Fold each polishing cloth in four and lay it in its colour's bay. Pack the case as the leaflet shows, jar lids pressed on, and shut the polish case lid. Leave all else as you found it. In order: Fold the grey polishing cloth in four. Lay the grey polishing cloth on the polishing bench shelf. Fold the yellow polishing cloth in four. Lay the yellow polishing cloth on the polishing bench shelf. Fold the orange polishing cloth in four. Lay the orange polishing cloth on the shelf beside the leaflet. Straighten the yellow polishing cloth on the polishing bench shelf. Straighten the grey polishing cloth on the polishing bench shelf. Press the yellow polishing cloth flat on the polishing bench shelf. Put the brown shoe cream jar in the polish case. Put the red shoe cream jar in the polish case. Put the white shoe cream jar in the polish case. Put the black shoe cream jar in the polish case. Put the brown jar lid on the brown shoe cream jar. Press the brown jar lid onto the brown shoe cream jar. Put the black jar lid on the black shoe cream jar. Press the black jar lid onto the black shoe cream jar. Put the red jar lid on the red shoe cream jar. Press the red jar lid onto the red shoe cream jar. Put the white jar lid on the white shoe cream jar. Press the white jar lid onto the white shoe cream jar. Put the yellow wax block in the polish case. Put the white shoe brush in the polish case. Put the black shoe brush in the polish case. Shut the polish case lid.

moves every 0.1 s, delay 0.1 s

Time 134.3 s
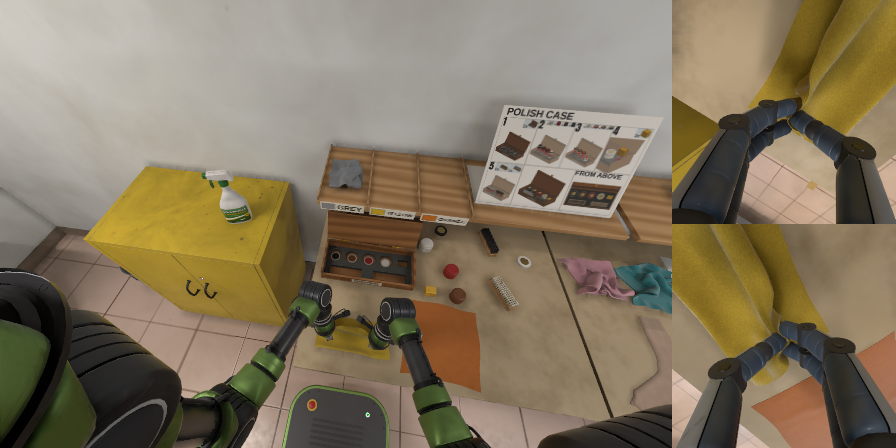C553 R536740312503597524553478582000t500494646i512504648m488505647e559656232 L494739322504597524526522406000t500515644i512503645m488502645e448656251

R502514506492506502500 L501515507492493500500
R500512504494504501500 L500513504493495500500
R500508502496503501500 L499508502
L500504500
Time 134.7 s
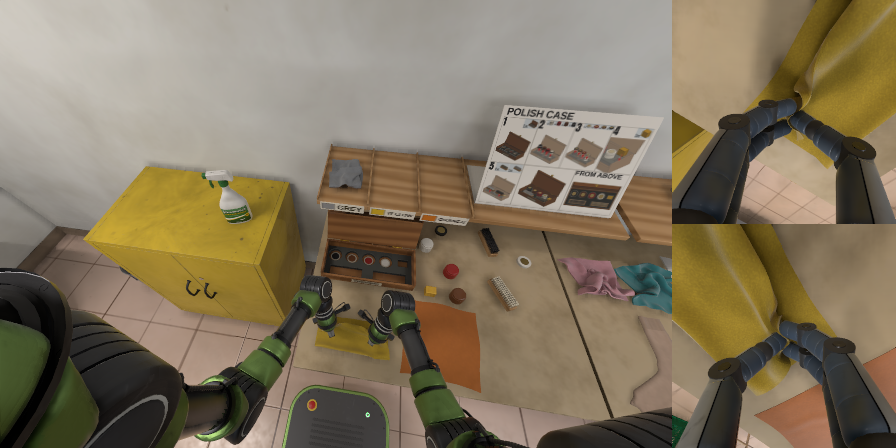C553 R537744314502599515558486580000t500494646i512504648m488505647e558656239 L494744324503599515533513407000t500515644i512503645m488502645e451656258

hold
L500500499
hold
hold
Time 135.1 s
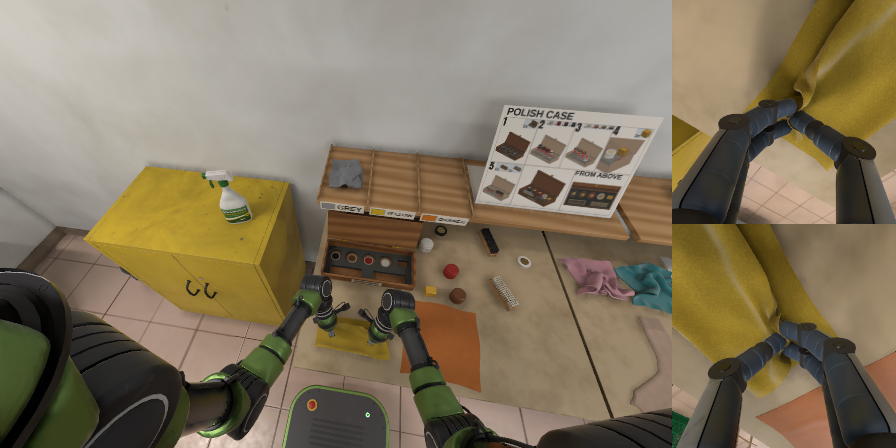C553 R537745314502599514559488580000t500494646i512504648m488505647e558656241 L494745324503599514534512407000t500515644i512503645m488502645e452656260

R499498498503498499500 L500498499503502500500
R499496497506496498500 L500495497506504500500
R499493495510494497500 L499492495510506500500
R499491494513492497500 L499491493513507499500
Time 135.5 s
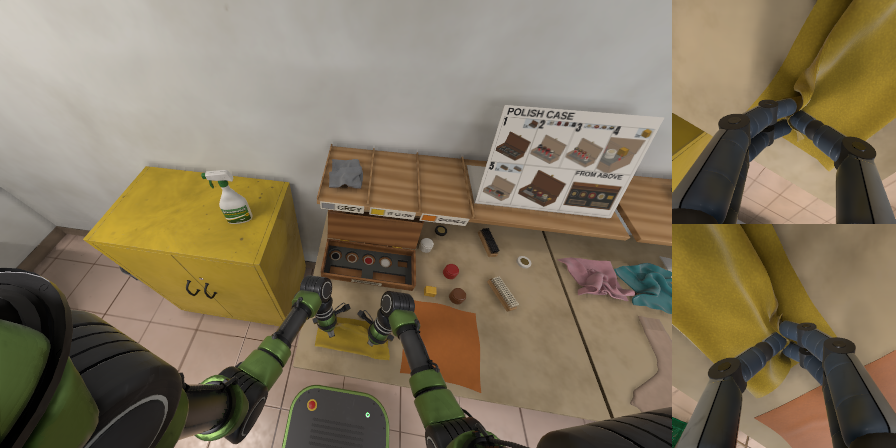C553 R536744314503598518557484581000t500494646i512504648m488505647e558656239 L494744324503598517531516406000t500515644i512503645m488502645e452656258

R499490493514491496500 L499489493515508499500
R499489493515490496500 L499489492515509499500
R499489493515491496500 L499490492515510500500
R499490493515491496500 L499491492515510500500
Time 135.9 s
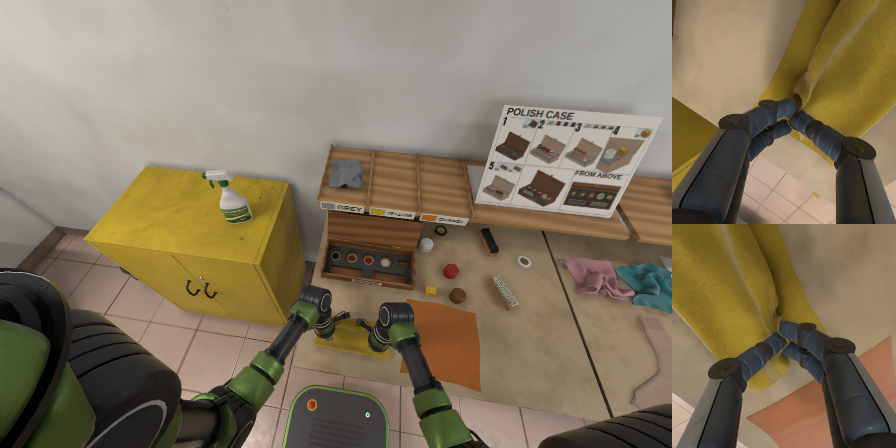C553 R536741313504594533548469582000t500494646i512504648m488505647e560656230 L494741322506594532523530407000t500515644i512503645m488502645e447656250

R499491492515491496500 L499492492516510500500
R499492491515490496500 L498492492516509500500
R499493491515490495500 L498493491516509500500
R499493491515491495500 L498494491516509500500
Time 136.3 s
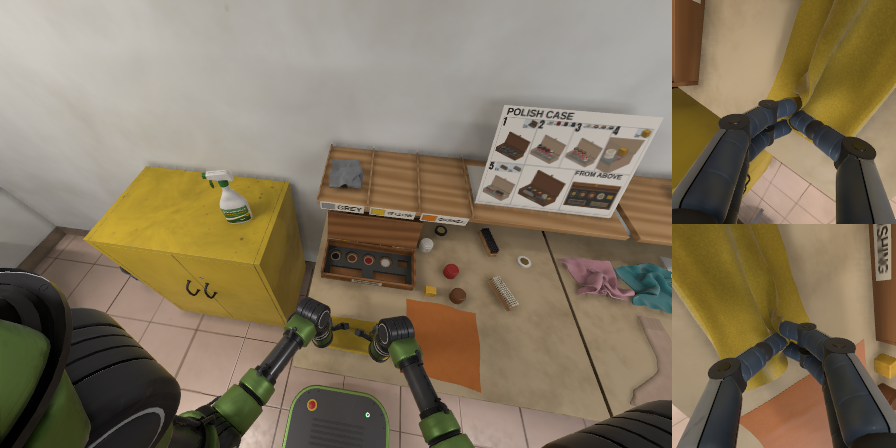C553 R536738311504587548538454580000t500494646i512504648m488505647e563654221 L494738320510588547513546412000t500515644i512503645m488502645e442655242

R498493491515491495500 L498494490516509500500
R498494490515491496500 L498494490516509500500
R498494491515491496500 L498494490516509500500
R499495490515491495500 L498494491516509500500
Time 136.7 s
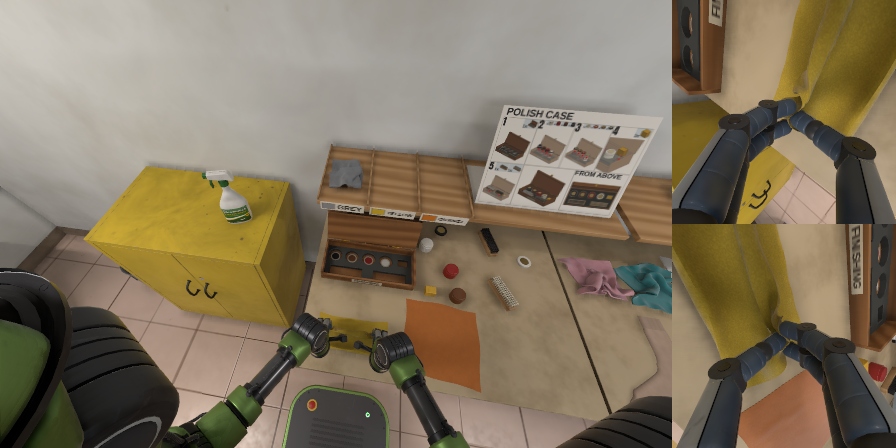C553 R536736309503578562527439575000t500494646i512504648m488505647e568652213 L493736318515578561505561421000t500515644i512503645m488502645e435653235

R499494491516491495500 L498494491516509500500
R499494490515491495500 L498494491515509499500
R499495492513492496500 L498496492513508500500
R500497493510494497500 L499496494510506500500
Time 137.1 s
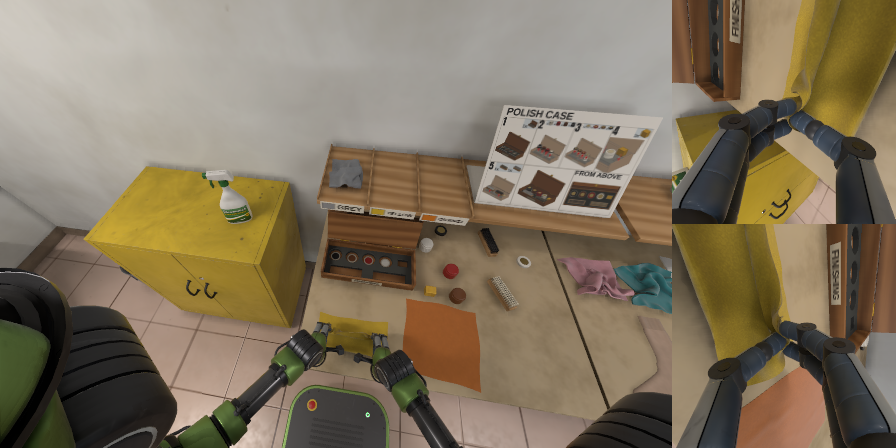C553 R535734306500566575516426566000t500494646i512504648m488505647e574649207 L493734316522567571497573432000t500515644i512503645m488502645e428651230

L500497496507504500500
R500499498
R500499500501499500500
L500500500
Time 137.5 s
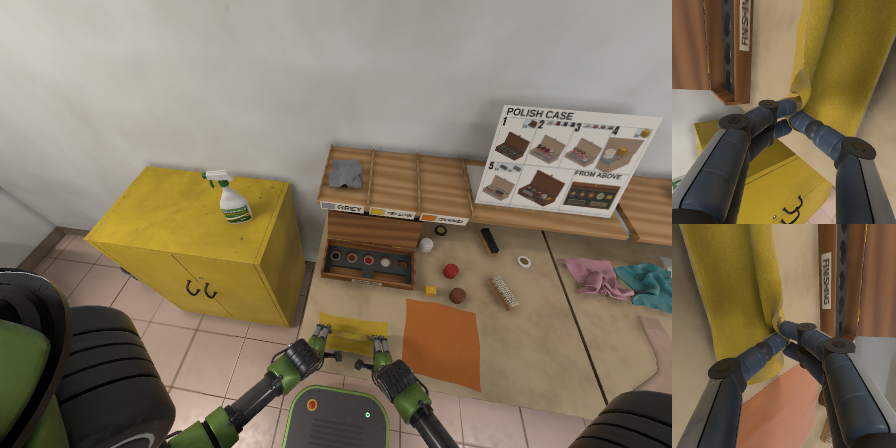C553 R535733305498561579512422561000t500494646i512504648m488505647e578648205 L493733315525561575494578438000t500515644i512503645m488502645e424649229

hold
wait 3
R500501502 L500500502
R500502504 L501501505
R501503508 L501502508
